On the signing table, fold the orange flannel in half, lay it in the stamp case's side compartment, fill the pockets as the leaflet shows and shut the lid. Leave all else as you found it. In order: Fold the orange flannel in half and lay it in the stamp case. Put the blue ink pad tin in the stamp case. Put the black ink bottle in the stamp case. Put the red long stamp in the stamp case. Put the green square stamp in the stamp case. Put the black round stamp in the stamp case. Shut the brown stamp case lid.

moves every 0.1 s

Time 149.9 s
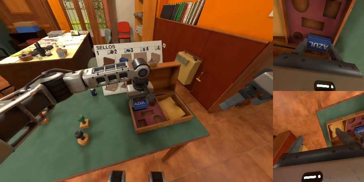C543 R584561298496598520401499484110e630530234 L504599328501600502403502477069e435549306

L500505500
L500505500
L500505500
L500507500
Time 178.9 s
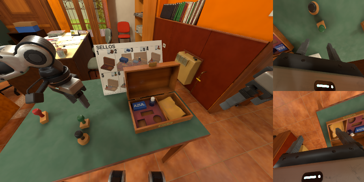C543 R584561298496598520401499484110e630530234 L439577311503600507407500537060e380536271

L456504498499511501500
L457504498498511501500
L457504499498511502500
L456504500499512502500
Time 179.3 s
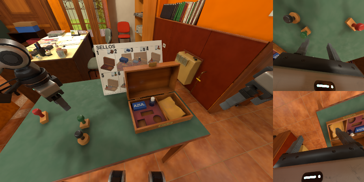C543 R584561298496598520401499484110e630530234 L421579311502600504415500552060e373535256

L456504501499512501500
L456505501499512501500
L456505503499512501500
L456504504499512502500
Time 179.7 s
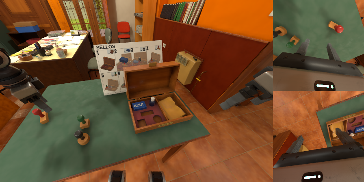C543 R584561298496598520401499484110e630530234 L401581312502600502426500567060e371533245

L457505505499513502500
L459506504499512502500
L467506503499510501500
L477504502500507501500
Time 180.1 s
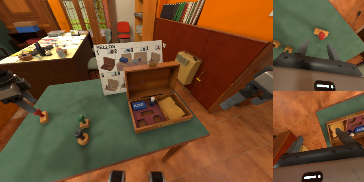C543 R584561298496598520401499484110e630530234 L386583313501600500438500578060e370533242

L488502501500504501500
hold
hold
hold
